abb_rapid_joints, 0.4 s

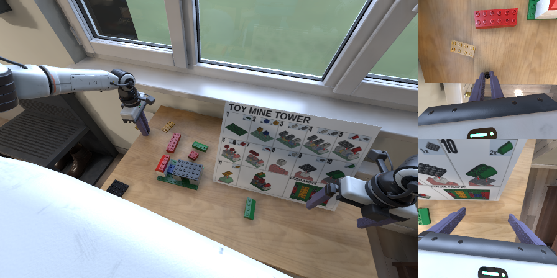R joints 66 60 -86 112 -107 80 -126, 398 -271 67, 0 0 -100, 0 -100 0, 128. L joints 81 59 -111 69 -83 61 -67, 486 477 20, 0 0 -100, -97 -25 0, 15. Torso joints 394. Base. Head 22 52. Camera 139 28 591, 57 23 -79, 38 -93 0
T_ROB_R: MoveAbsJ [66.2,59.6,-85.6,112.4,-107.4,79.6,-126.1], vmax, fine, tool0;
T_ROB_R: g_MoveTo 128.0;
T_ROB_L: MoveAbsJ [81.3,59.2,-111.5,68.9,-83.3,61.4,-66.8], vmax, fine, tool0;
T_ROB_L: g_MoveTo 15.0;
Set_torso [394.4];
Set_base [0.0,0.0,0.0];
Set_head [22.1,52.1];

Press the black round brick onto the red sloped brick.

T_ROB_R: MoveAbsJ [66.2,59.7,-85.6,112.5,-107.4,79.6,-126.1], vmax, fine, tool0;
T_ROB_L: MoveAbsJ [83.8,61.0,-111.3,72.5,-84.5,63.5,-64.7], vmax, fine, tool0;
T_ROB_L: g_MoveTo 6.8;
Set_base [0.1,-0.1,0.0];
